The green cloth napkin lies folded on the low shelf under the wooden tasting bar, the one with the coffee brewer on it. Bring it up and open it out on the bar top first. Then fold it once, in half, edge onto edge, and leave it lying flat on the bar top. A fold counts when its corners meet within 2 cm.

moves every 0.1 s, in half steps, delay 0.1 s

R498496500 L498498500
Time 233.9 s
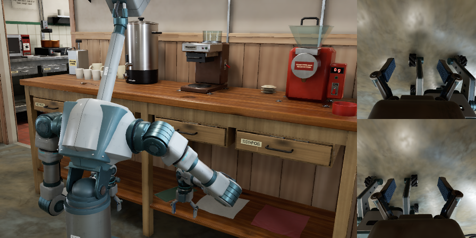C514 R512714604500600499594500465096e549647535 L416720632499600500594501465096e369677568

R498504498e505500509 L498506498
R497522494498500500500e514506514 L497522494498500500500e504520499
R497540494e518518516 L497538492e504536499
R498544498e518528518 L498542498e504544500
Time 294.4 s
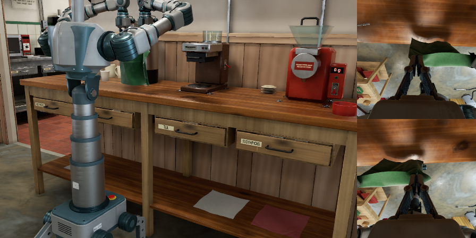C514 R459514711500600500585500447002e507478649 L426513732500600500585500447002e349481740

hold
hold
hold
hold
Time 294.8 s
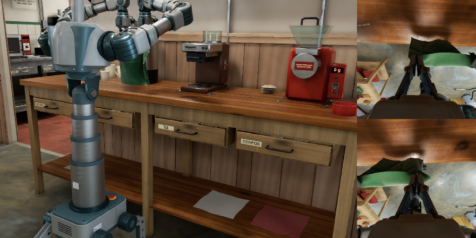C514 R459514711500600500585500447002e507478649 L426513732500600500585500447002e349481740

hold
hold
hold
hold
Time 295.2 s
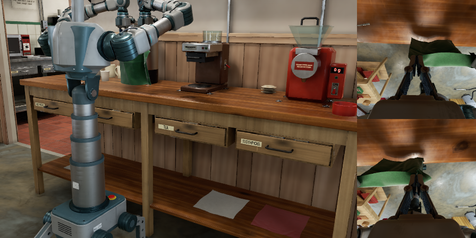C514 R459514711500600500585500447002e507478649 L426513732500600500585500447002e349481740

hold
hold
hold
hold
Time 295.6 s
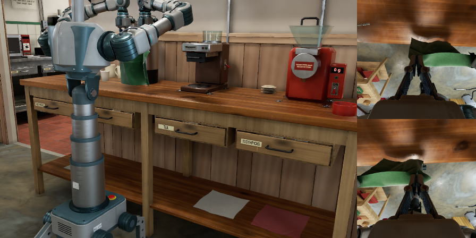C514 R459514711500600500585500447002e507478649 L426513732500600500585500447002e349481740

hold
hold
hold
hold
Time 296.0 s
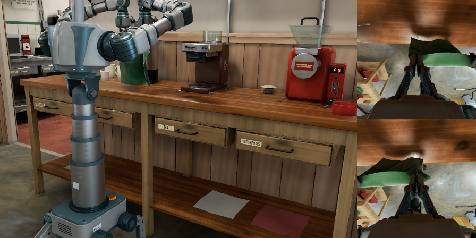C514 R459514711500600500585500447002e507478649 L426513732500600500585500447002e349481740

hold
hold
hold
hold
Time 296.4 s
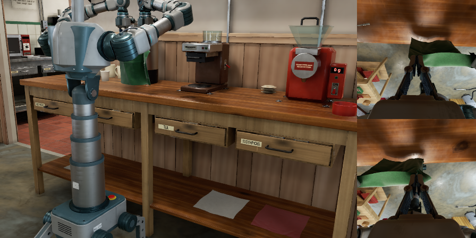C514 R459514711500600500585500447002e507478649 L426513732500600500585500447002e349481740

hold
hold
hold
hold
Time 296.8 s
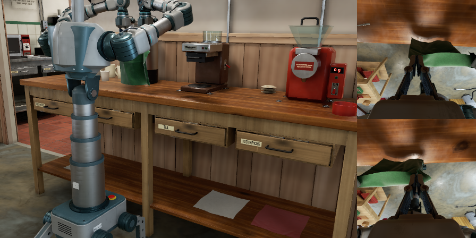C514 R459514711500600500585500447002e507478649 L426513732500600500585500447002e349481740

hold
hold
hold
hold
R487500474 L487500474
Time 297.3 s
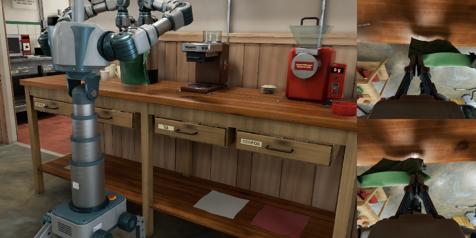C514 R459514711500600500585500447002e507478649 L426513732500600500585500447002e349481740

R477504455 L477502455
R479506457 L479504457
R487510474 L487510474
R502520500 L502522500
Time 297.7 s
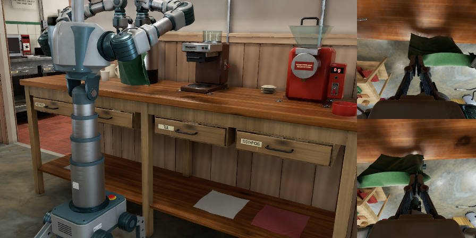C514 R455515703501600501585500447002e509479646 L422514724500600501585500447002e346481740

R515530522 L515532522
R526540537 L524540537
R529546542 L529546544
R529548542502500498500 L529548542e517524508
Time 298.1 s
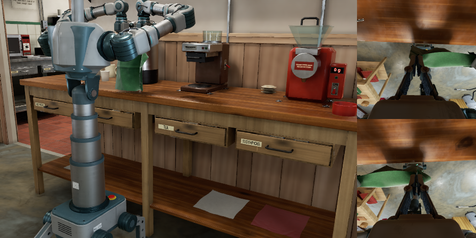C514 R459523709500600500585500447002e509484649 L425523730500600500585500447002e349486742

R529550542504500497500 L527552542504500497500
R529556542506500497500 L527554542
R529560544506500497500e498530518 L529558544507500495500
R530560548509500495500e496528518 L533562546509500495500
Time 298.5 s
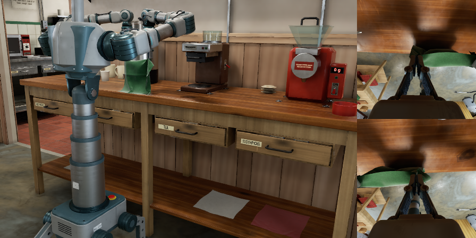C514 R466536719501600502585500447002e509491653 L432535740501600501585500447002e353492743

R532562548509500495500e496532518 L532562548509500493500
R533562546509500495500 L532560548509500493500
R532560548511500493500 L532560548509500493500
R536560553511500493500 L536562553511500493500
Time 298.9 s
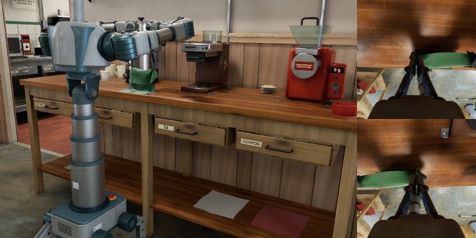C514 R472548729504600506585500447002e509496656 L438548750504600506585500447002e356498744

R539560557511500493500 L537562557511500493500
R541560560511500493500e488524515 L541560558511500493500e536530498
R541558558513500494500e481540526 L541558558511500491500
R534552553511500493500e479544526 L534552553511500493500
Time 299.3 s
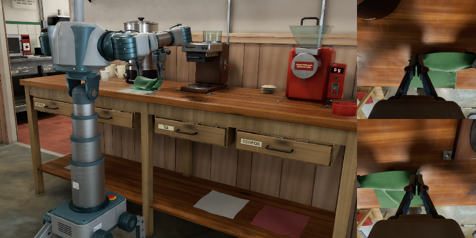C514 R480563742508599513585500447002e506503661 L446562763507599512585500447002e363505745

R529550546 L527548546509500495500
R519536539504500497500 L519536539
R510530530 L510530530
R505522523 L505522523
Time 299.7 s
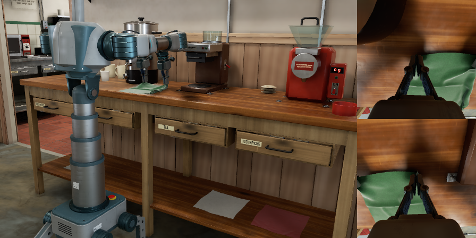C514 R487575754511598517585499447002e499512667 L453574775510598517585500447002e370513743

R500518518 L502516518
R499508510 L499508508
R500500500502500500500 L498500500
hold
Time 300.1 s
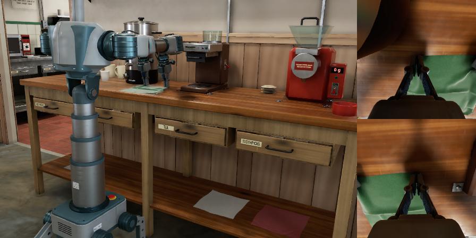C514 R487579757512598517585499447002e497514669 L453578778511598518585500447002e371515743

R499496496
L500496498
hold
hold
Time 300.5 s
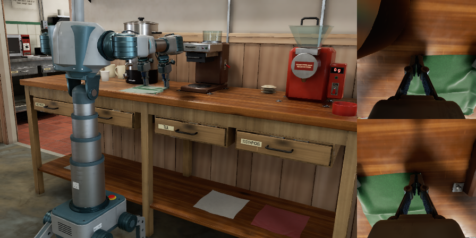C514 R487579757511598518585500447002e497514669 L453578778511598518585500447002e371515743

R499496496
hold
hold
hold
R503502494500500500514 L496500500500500500514
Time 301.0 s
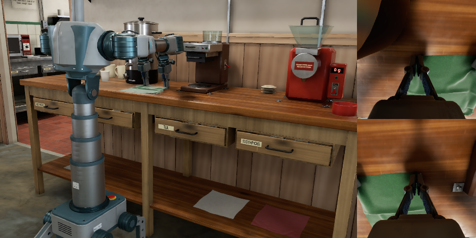C514 R487578757511598518585500447002e497514669 L453578778511598518585500447002e371515743

R507506493500500500517 L492504503500500500517
R509502491 L490504503
R507500491500500500516 L490500503500500500516
R507500491 L490498503
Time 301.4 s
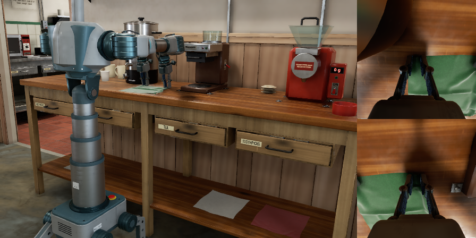C514 R488579756511598518585500447026e498514668 L451579779511598518585500447026e370515744

R507492491 L492490503
R505456493 L494454501
R502420496 L498420498e502462498
R497430492 L497430494e506466499
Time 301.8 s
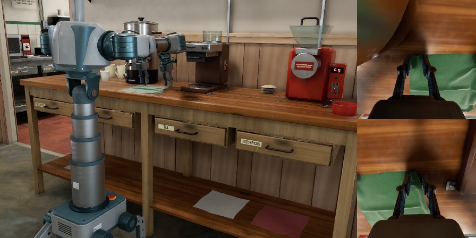C514 R490571756511598518585500447028e500510667 L450570780511598518585500447028e368511744

R496464487 L495464489e504486499
R494484485 L494484487e500496500
R492484483498500502497 L490484483498500502500e494492499
R487486472 L483486474
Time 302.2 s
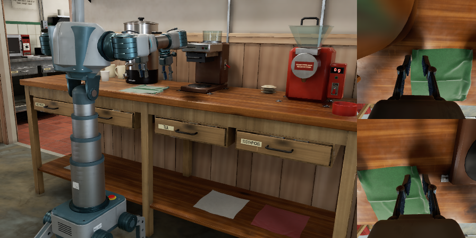C514 R488565753511598517585500447028e502506665 L449565778510598517585500447028e366507744

R484486464498500502500 L482486468498500502497
R483488458496500501500 L479488461496500503500
R482490453494500503500 L475488457496500503500
R476492449493500505500 L472490452496500503500
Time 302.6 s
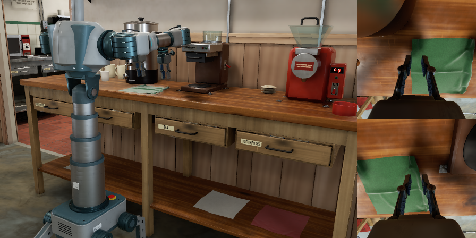C514 R485563746510598515585500447025e505505661 L445563771509598515585500447025e362506745

R475492442 L468492446494500503500
R472492434494500503500 L465492441494500503500e473494505
R470492430491500505497e511500489 L462492435491500505500e473492503
R467494423491500505497e522498470 L459494428491500505500e475496503
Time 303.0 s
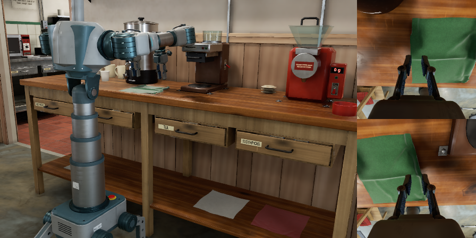C514 R479562731507599510585499447025e512503654 L437562757507599511585500447025e353504746

R464496419493500507500e524498467 L455494424491500505497e469500502
R462494413491500507500 L452494419491500507500e474498501
R459496406489500507500 L448496413489500507500e472500501
R458498402489500507500 L447498409489500507500e476498499
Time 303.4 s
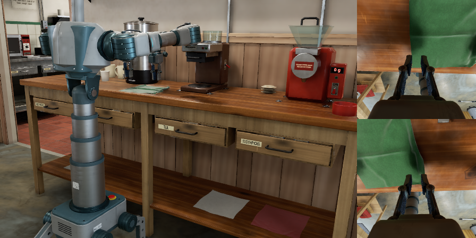C514 R472562715504600506585500447022e517502648 L428561742504600506585500447022e348503746

R457500406489500507500 L448498413489500507500
R473498440 L466498445493500505500
R491496479 L488496480
hold
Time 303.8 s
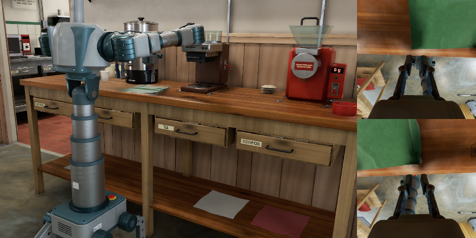C514 R466562699501600501585500447022e521502641 L420561728501600501585500447022e342503746

hold
hold
hold
L499496496
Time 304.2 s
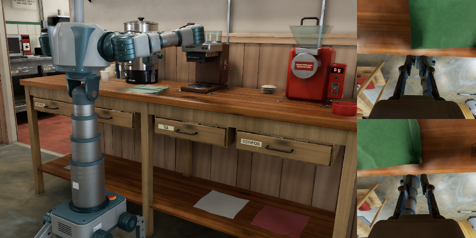C514 R466562699500600500585500447022e520502641 L420561728500600500585500447022e342503746

hold
hold
R505522509500496500500 L502522498500496500500
R508546519500492500500 L504548500500492500500
R509552521500490500500e494526513 L506554503500490500500
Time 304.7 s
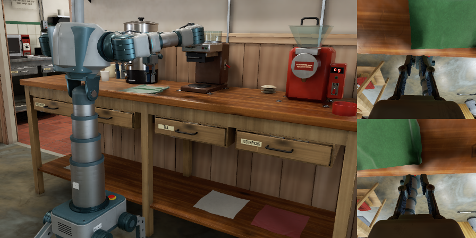C514 R466566701500600500586500449022e520505643 L420565728500600500586500449022e343506746

R508546517500492500500 L506546503500492500500
R505536511500494500500 L502538500500494500500
R501530504 L500532500
R502524502 L500524500
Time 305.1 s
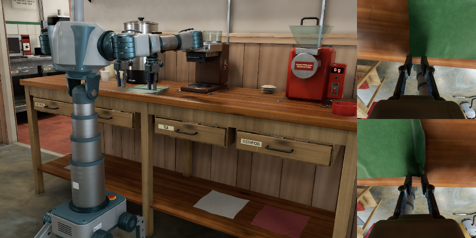C514 R468575704500600499588500453022e519509645 L421574729499600500588500453022e344509746

R500520498 L498518498
R498512498 L498512498
R498508498 L500508496
hold
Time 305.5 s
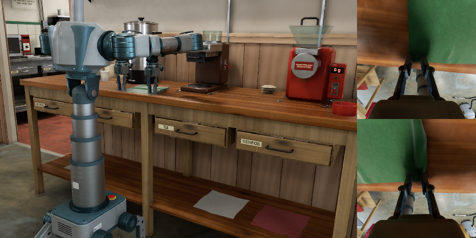C514 R468580705500600500588500453022e519511645 L421579729500600500589500454022e345512747

L498502498
hold
hold
R498502498500498500494 L500502498500498500495
R498502500500498500490 L502500498500498500490
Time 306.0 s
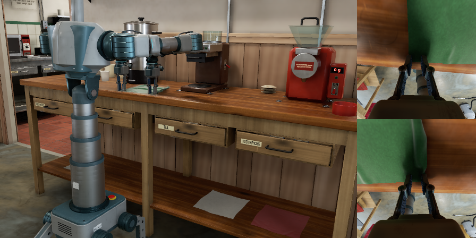C514 R468580705500600500589500453022e519511645 L421579729500600500589500454022e345512747

R496502500 L502500496
R496502500500500500495 L502500496500500500496
hold
R498502498500500500495 L502500496500500500495
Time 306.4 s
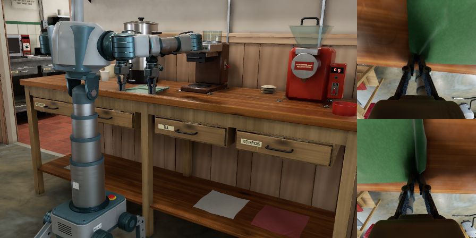C514 R467580705500600500589500454006e519511646 L422579729500600500589500454007e345512747

R496502500
L502500496
hold
hold
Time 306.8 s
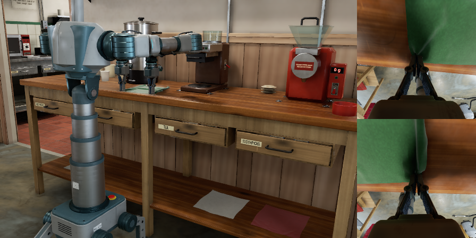C514 R467580705500600500589500454002e519512646 L423580728500600500589500454001e346512747

hold
R498498498 L500496498
R500482502 L502482500
R500464504 L504464502500502500500
R500454504 L502454502
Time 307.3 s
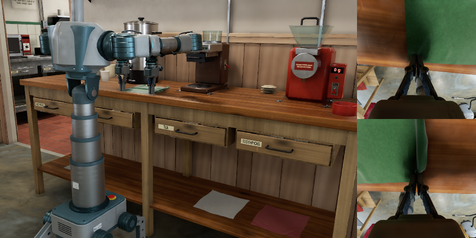C514 R467578706500600500589500454002e519510646 L423577729500600500589500454001e346511747

R500456502 L502456502
R500472500 L502472502
hold
R500498500
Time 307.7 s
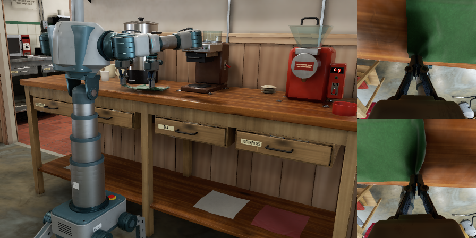C514 R467571707500600500589500454002e518507646 L423570729500600500589500454000e346508746

hold
hold
R505462507502504498500 L509462511502502498500
R514428518506508497500 L519426525504506497500e509462495
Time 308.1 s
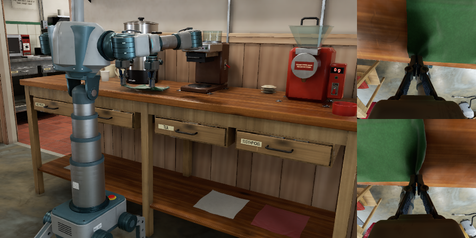C514 R467570707500600500589500454002e518506646 L424570730500600500588500453000e346507746

R517416522506508497500e492456501 L524416531506506497500e513458496
R517420524506506497500e489458505 L524420533506506497500e517466494
R519424529506504497500 L526424535506506497500e517468494
R520428533504504497500 L526428537506506497500e523468493
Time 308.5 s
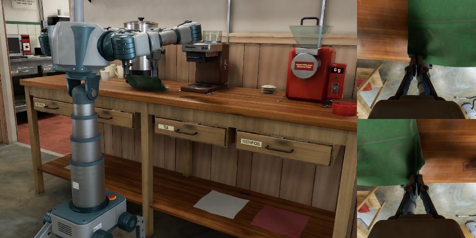C514 R471553713502600505586500449002e517497646 L429552738503600504586500449000e349498745

R524432535505504495500 L527432540506504497500
R524434535507504495500 L529434540506502497500
R526438537507502495500 L529438542506500497500
R527440540507500495500 L531442544507500495500
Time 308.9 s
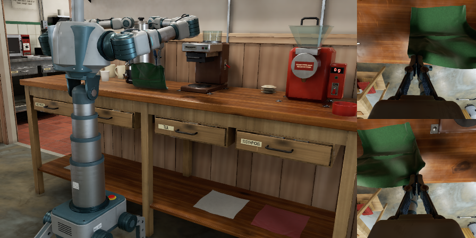C514 R476538721505599508585500447002e513490648 L435538747505600508585500447000e354492743

R529444544506500497500 L533442546509500495500
R531444546506500497500 L532444548508500497500
R534446551507500495500 L534448551506500497500
R536450555509500495500 L536448555507500495500e544478483
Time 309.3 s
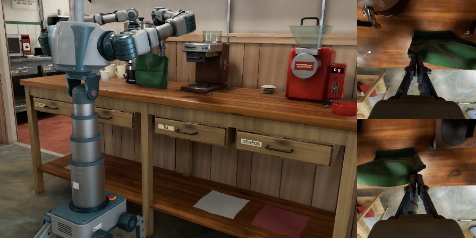C514 R482528730507599512585500447002e509487651 L441527757507599512585500447000e359489742

R537452557509500495500 L535452557509500495500
R539454559507500495500 L537454557509500495500
R540458563507500495500 L539456559507500495500
R539464561507500495500 L537462559506500497500
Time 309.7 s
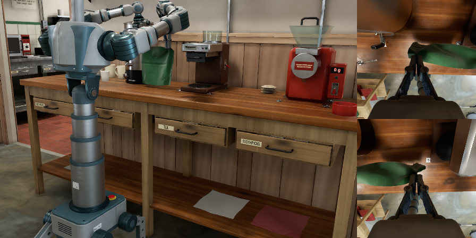C514 R491516745510598516585500447002e497483661 L451516771511598516585500447000e374484737

R524478535 L522478535
R509490509
L499496496504500499500
R497496494502500498500
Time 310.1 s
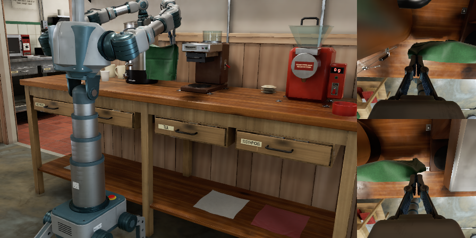C514 R496512753511598518585500447002e492482665 L455512778511598518585500447000e379483734

L498498498
hold
hold
hold
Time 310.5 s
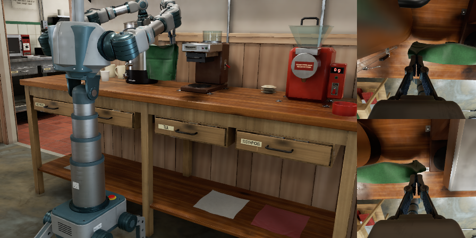C514 R496512752512597519585500447002e493482665 L455512778512598519585500447000e379483734

hold
R497498496
hold
hold
